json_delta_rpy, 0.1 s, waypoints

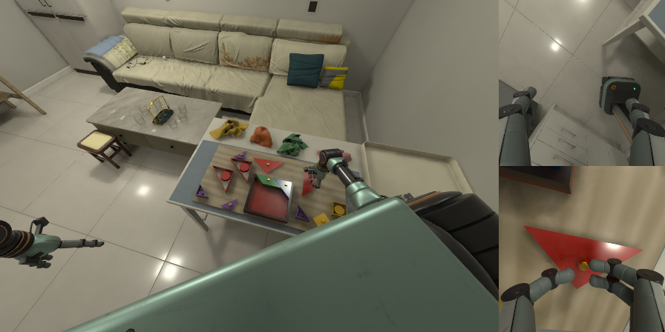R 419 -505 830, 6 -2 -100, 94 -34 6, 18, tips 0 -18 130, 12 17 131, -12 17 131. L 380 491 1029, 0 0 -100, 0 -100 0, 126, tips 0 75 145, 12 -74 147, -12 -74 147. Base. Head -20 56. Camera 119 -24 1635, 53 -19 -83, -34 -94 0

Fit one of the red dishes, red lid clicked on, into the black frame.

{"right": {"position": {"x": 0.8, "y": 0.1, "z": -18.3}, "grip": 0.15, "thumb": {"thumb_x": 0.0, "thumb_y": 0.8, "thumb_z": -0.8}, "index": {"index_x": 0.0, "index_y": 0.4, "index_z": 0.5}, "middle": {"middle_x": 0.0, "middle_y": 0.3, "middle_z": 0.1}}, "left": {"position": {"x": 0.3, "y": -0.4, "z": 0.1}}, "base": {"forward": 0.2, "left": 0.1, "turn_left": 0.0}, "head": {"pan": 0.3, "tilt": 0.0}}
